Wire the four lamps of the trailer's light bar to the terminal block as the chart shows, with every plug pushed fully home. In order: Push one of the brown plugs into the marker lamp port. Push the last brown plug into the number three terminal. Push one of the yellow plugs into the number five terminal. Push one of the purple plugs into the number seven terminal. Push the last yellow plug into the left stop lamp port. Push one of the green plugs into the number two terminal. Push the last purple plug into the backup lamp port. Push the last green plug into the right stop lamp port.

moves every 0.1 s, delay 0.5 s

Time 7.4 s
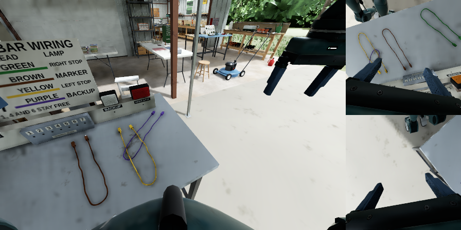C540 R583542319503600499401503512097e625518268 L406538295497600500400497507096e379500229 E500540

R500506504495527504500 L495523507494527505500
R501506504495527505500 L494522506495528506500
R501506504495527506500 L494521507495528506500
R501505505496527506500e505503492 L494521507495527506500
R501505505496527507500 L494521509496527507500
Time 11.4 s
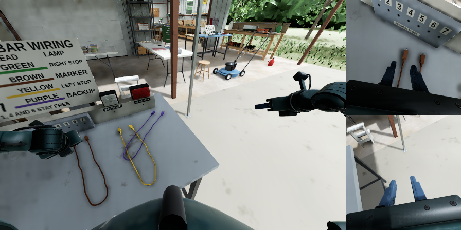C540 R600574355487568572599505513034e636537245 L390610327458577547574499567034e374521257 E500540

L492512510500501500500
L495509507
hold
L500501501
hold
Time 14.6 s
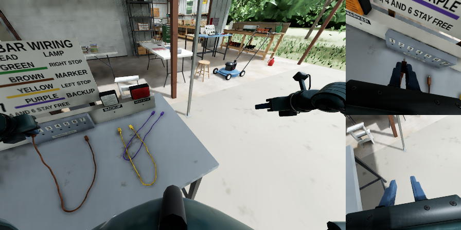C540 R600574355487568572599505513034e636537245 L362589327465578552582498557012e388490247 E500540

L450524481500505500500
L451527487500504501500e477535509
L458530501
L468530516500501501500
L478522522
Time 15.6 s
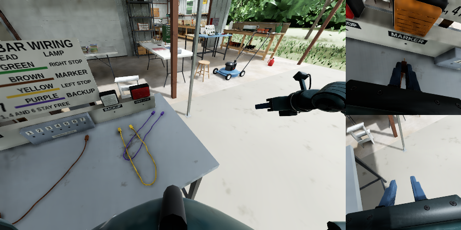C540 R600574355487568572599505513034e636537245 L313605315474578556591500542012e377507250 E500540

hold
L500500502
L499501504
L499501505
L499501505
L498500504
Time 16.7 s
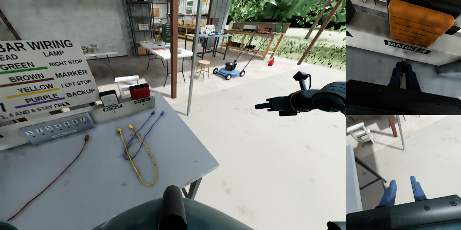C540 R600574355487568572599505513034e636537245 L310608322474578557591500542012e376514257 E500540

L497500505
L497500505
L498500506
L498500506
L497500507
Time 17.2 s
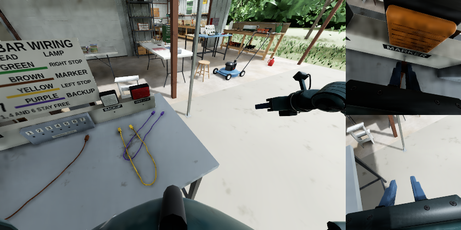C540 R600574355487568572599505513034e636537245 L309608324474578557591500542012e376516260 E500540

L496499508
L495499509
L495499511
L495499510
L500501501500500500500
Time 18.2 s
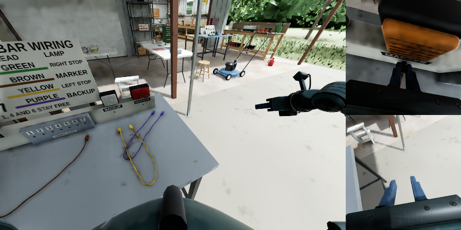C540 R600574355487568572599505513034e636538245 L306608328475579556591500542012e377520265 E500540

L501499501501500501500
L501499500
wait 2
L501499500500501500514
L501499500500501500513
hold
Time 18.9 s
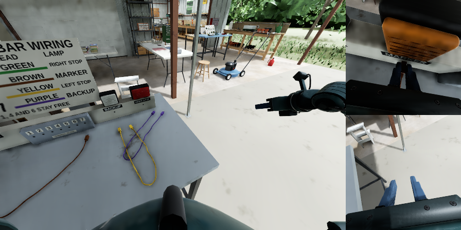C540 R600574355487568572599505513034e636537245 L307608327473578556590500543012e377519263 E500540

hold
L501499499
L504492494
L510484490
L523479488
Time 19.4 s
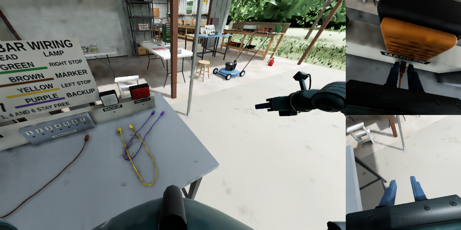C540 R600574355487568572599505513034e636537245 L307608327474578556591500542025e377518263 E500540

L535478489
L545481494500501499500
L552486501500502499509
L557491506500504500500
L559493508500505500500
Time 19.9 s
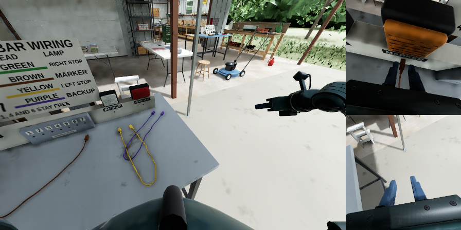C540 R600574355487568572599505513034e636537245 L309604325474578557591500542025e377514260 E500540

L558496507500505499500
L557499506500505499500
L557501505500505500500e497501483
L557502504500505500500e494506484
L557504504500505499500
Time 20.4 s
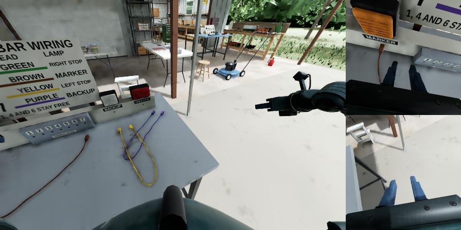C540 R600574355487568572599505513034e636537245 L333596323475578558592500540034e383497248 E500540

L556506506500505499500
L554508507500504499500
L551510508500503499500
L546515513
L537520517500501500500e482542523
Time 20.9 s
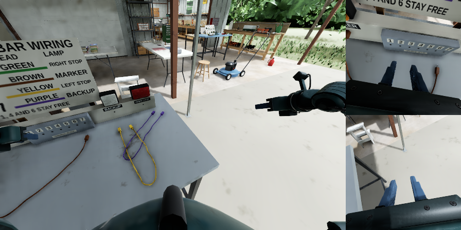C540 R600574355487568572599505513034e636537245 L364595326480578560595500532034e383495239 E500540

L520521517e486541520
L505518515501500500500e492528514
L500511509
hold
hold
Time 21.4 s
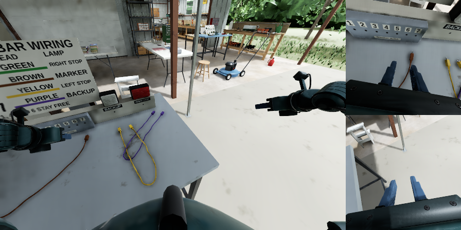C540 R600574355487568572599505513034e636537245 L392599330485578561597499526034e377505244 E500540

hold
L498504504
L496509509
L495515513
L495518516500501500500
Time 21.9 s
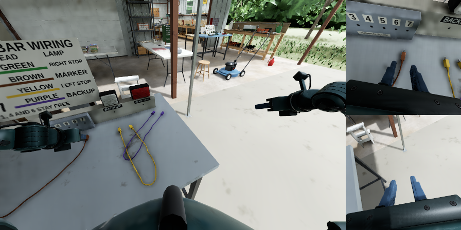C540 R600574355487568572599505513034e636537245 L397607336485578561597499526034e373517250 E500540

L495520517
L495519516
L497515512
L498510508
L499505504
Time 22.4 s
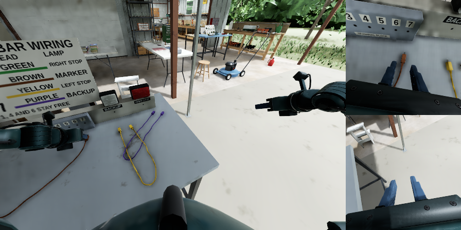C540 R600574355487568572599505513034e636537245 L396610339485578561597499526034e373520254 E500540

hold
hold
L500501500500500499466
hold
hold
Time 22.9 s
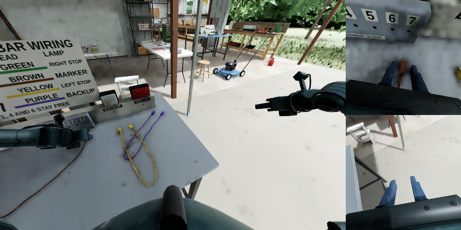C540 R600574355487568572599505513034e636537245 L394619347485578561597499525034e376523263 E500540

hold
hold
hold
hold
hold
L501490500
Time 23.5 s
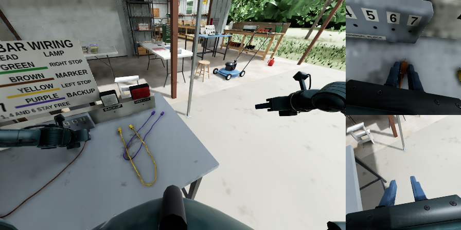C540 R600574355487568572599505513034e636537245 L394620347485578561597498525016e375523263 E500540

L500477499
L493462496500498501500e499478480
L484456490499496501500
L472464482499494500500
L460477475500492500500
L452491470500491501500
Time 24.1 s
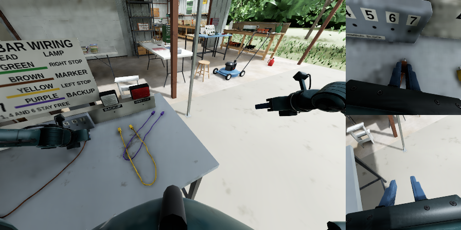C540 R600574355487568572599505513034e636537245 L394618347486578561597498525012e376522262 E500540

L450501471499491501500
L456514489499493501500
L465523510500495501500
L477523519
L486514519
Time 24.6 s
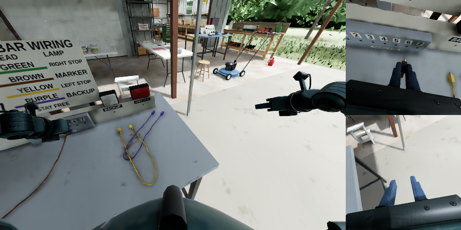C540 R600574355487568572599505513034e636537245 L383600340481578560595498532012e375511247 E500540

L494505512500500500500
hold
hold
hold
hold
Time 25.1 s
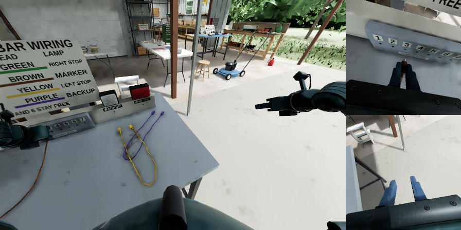C540 R600574355487568572599505513034e636537244 L363607337474578557591499542012e373515245 E500540

L499500501
L498500503
L497499505
L497499505
L497499505
L497500505
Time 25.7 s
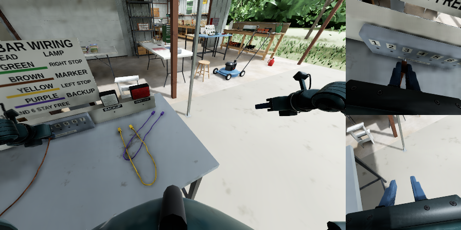C540 R600574355487568572599505513034e636537245 L361609340474578557591499542012e372517247 E500540

L498501505
L497500506
L497501507
L496501508
L495502509
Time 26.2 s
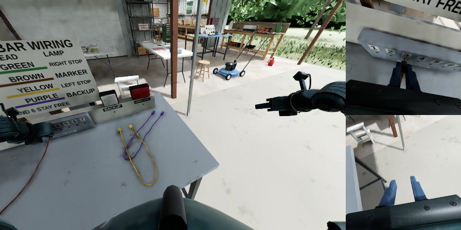C540 R600574355487568572599505513034e636537245 L359608342474578557591499542012e373517249 E500540

L495502510
L500501501500500500500
hold
hold
hold
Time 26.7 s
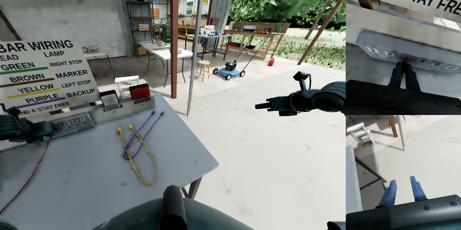C540 R600574355487568572599505513034e636538245 L358609345474578556591500542012e373517252 E500540

hold
hold
L500502501501500500500
L501501501
hold
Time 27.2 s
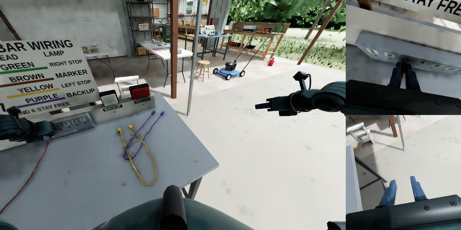C540 R600574355487568572599505513034e636538245 L358609344474578556591500542012e374517252 E500540

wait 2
L501501501500501500514
L501501501500501500513
L500501500
hold
L502495496
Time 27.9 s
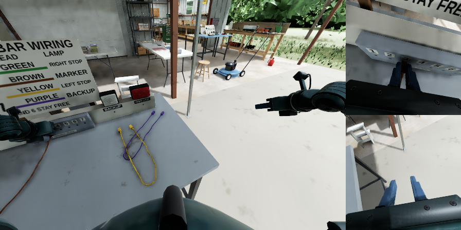C540 R600574355487568572599505513034e636537245 L358609344473578557590500543012e373517252 E500540

L507487491
L512477483
L515468474
L516465467500500499500
L516466464
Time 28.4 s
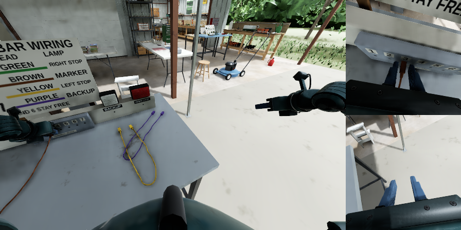C540 R600574355487568572599505513034e636537245 L359609344474578557591500542025e373517251 E500540

L514472467
L512480474
L508488484
L503495493
hold
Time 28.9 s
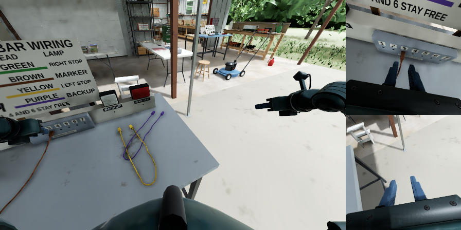C540 R600574355487568572599505513034e636537245 L365594332474578558591499542025e377504241 E500540

hold
hold
B502496494
B505489483
L501500501500499500500 B508481471
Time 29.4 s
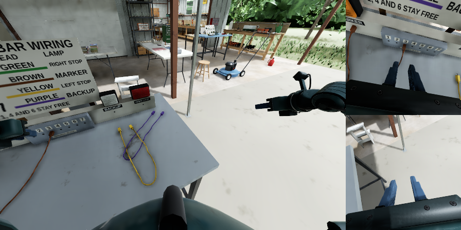C540 R600574355487568572599505513034e636537245 L370586322474578557591499542025e385492231 E500540

L502499501 B510475461
B512470454
B513467449
B513466448
B513467450
B512471455
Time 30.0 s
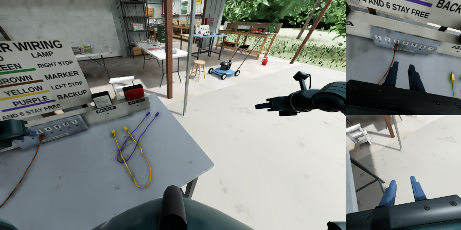C540 R600574355487568572599505513034e637537245 L370587322475578557591499542025e385492232 E500540

B510476462
B507483473
B504491485
hold
hold
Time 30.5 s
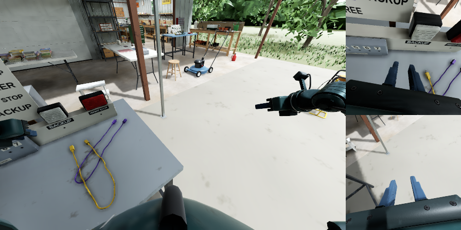C540 R600574355487568572599505513034e636537244 L370586322474578557590499543025e384492232 E500540

hold
hold
hold
hold
hold
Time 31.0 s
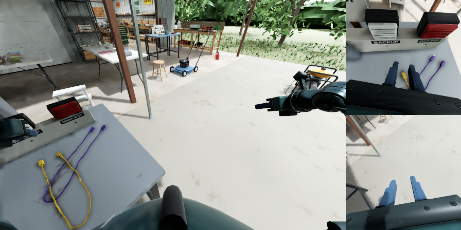C540 R600574355487568572599505513034e636537245 L370586322474578557590499543025e384492232 E500540

L506507499500497500509
L511514497500493500500
L513518496500487500500
L514520496500482500500
L517522496500478500500
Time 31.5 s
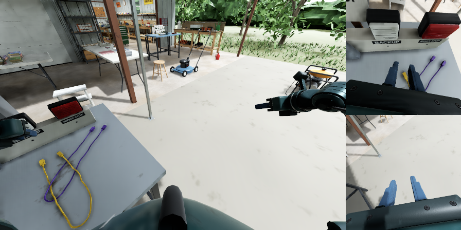C540 R600574355487568572599505513034e636537245 L370586322474578557590499543025e385492232 E500540

L518523496500477501500
L514519496500481501500
L511515496500487500500
L509512496500490500500e493532510
L509513496500492500500e499518516
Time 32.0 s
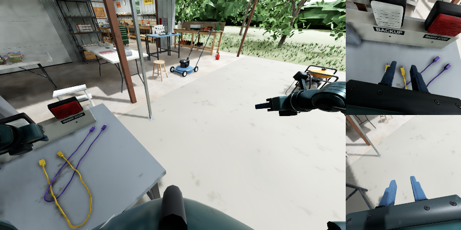C540 R600574355487568572599505513034e636537245 L375594320463578550579499561034e377503234 E500540

L511513498500495500500e502502519
L511512499e504495518
L507507499e504496512
Le501499503
hold
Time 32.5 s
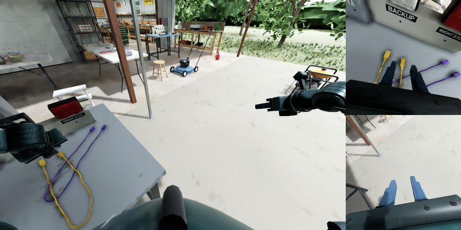C540 R600574355487568572599505513034e636537245 L382603318450578538559499581034e369526243 E500540

hold
L496504503
L491509506500499500500
L487515507499497500500
L485518507499496500500
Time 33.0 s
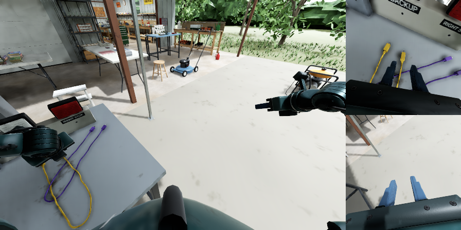C540 R600574355487568572599505513034e636538245 L385607317448578536556499583034e371525250 E500540

L485518508
L486517507
L490514505
L494510504
hold
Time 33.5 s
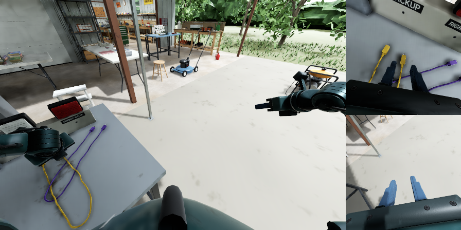C540 R600574355487568572599505513034e636537245 L381612319447578534554500584034e371525252 E500540

L499501501
hold
L500500500500500500466
hold
hold
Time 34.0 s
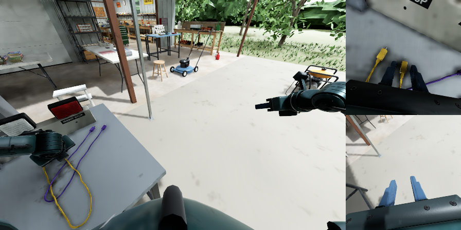C540 R600574355487568572599505513034e636537245 L375619323447578533553499585034e373526257 E500540

hold
hold
hold
hold
hold
L499489500
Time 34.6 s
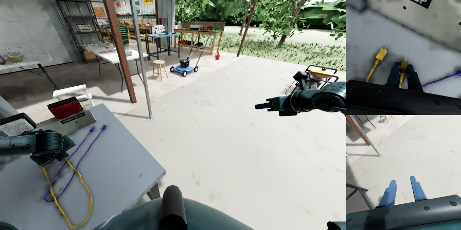C540 R600574355487568572599505513034e636537245 L375619323447578534553499585014e373526258 E500540

L499477500
L498472498e492505474
L495474495e490518468
L494475494e491528468
L496478495e494518475
L496483494500501501500e501480490
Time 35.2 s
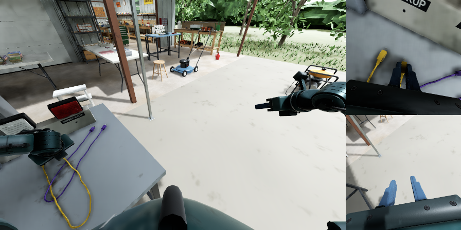C540 R600574355487568572599505513034e636537244 L375616323447578534553499585012e372526256 E500540

L492486492e507454497
L489486489500501500500
L489487489
L490487490500501500500
L486485486500503500500
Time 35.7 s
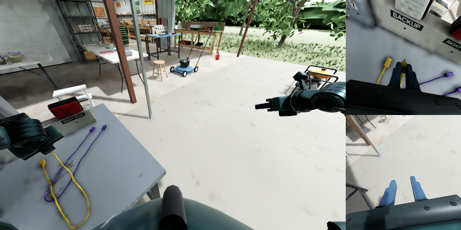C540 R600574355487568572599505513034e636537245 L374603321448578534553499585012e368534242 E500540

L474480476499505500500
L463478466500506500500
L461484461500506500500
L462493460500506500500
L462502462500506500500
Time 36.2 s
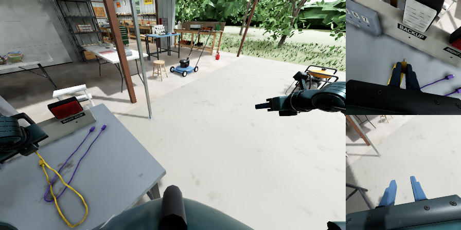C540 R600574355487568572599505513034e636537245 L368596315448578535556499583012e372513237 E500540

L462509463500506500500
L462516465500507500500
L461522467499506500500
L461527470499505500500
L463530481500503500500
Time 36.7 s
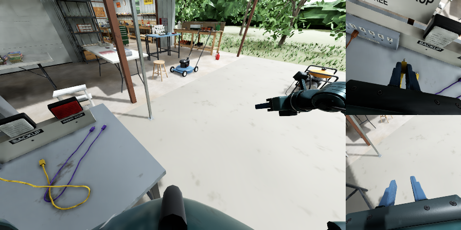C540 R600574355487568572599505513034e636537245 L349589297452578541564499576012e385493220 E500540

L466531498
L471526511
L477518516
L485508514
L493503507
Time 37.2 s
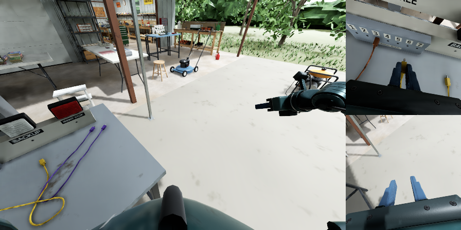C540 R600574355487568572599505513034e636537245 L329599280457578546572499569012e385497212 E500540

hold
hold
hold
L500498501500501500500
L500496501
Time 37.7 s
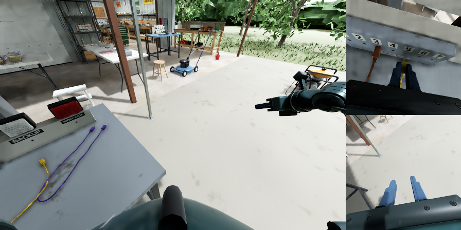C540 R600574355487568572599505513034e636537245 L316609285458578546573499569012e376508220 E500540

L500496501
L501497502
L499498502
L497499503
L496500504
L496500505
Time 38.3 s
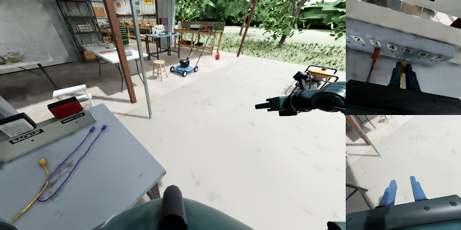C540 R600574355487568572599505513034e636537245 L316609285458578547573499568012e376508221 E500540

L496499505
L497499505
L496499506
L496498506
L495498507
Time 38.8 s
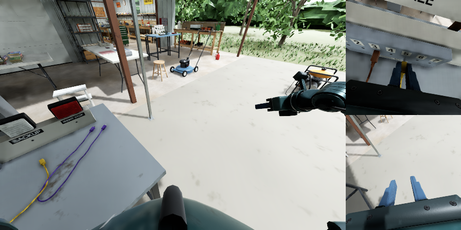C540 R600574355487568572599505513034e636537245 L315608287458578547573499568012e376507223 E500540

L493498509
L493498510
L492498510
L500501501500500500500
hold
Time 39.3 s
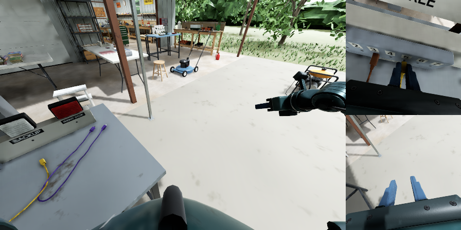C540 R600574355487568572599505513034e636537245 L314608288458579545573499568012e376506227 E500540

L500501501
hold
hold
hold
hold
